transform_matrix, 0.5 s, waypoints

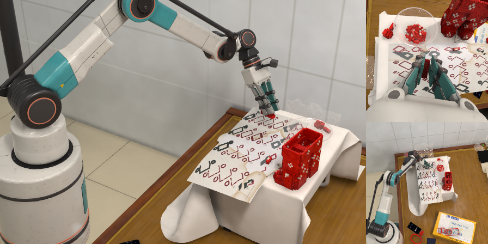R 817 114 390, 28 -49 -83, -87 -50 1, 17. Camera 121 -1487 1449, 19 82 -55, 97 -24 -1
matrix: 0.416 -0.866 0.278 0.817 -0.714 -0.500 -0.490 0.114 0.563 0.006 -0.826 0.390; gripper: 0.017

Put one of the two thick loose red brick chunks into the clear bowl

matrix: 0.428 -0.854 0.295 0.931 -0.708 -0.520 -0.479 0.017 0.562 -0.004 -0.827 0.403; gripper: 0.000
